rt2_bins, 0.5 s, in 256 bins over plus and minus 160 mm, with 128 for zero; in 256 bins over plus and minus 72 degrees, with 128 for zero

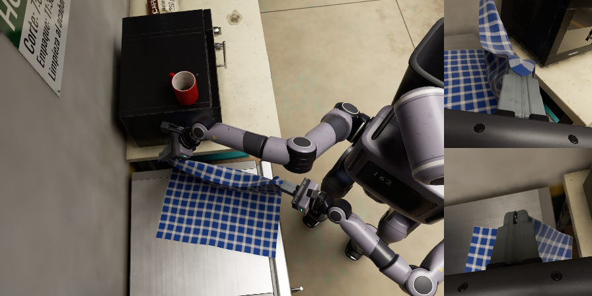R 518 -637 1133, 55 -46 -70, -69 -72 -7, 3. L 345 -294 1096, 14 -97 -21, -99 -15 0, 2. Camera 716 -136 2242, -28 -30 -91, -64 76 -6

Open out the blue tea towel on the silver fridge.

0 86 107 196 128 135 123 241 97 110 197 116 125 114 255
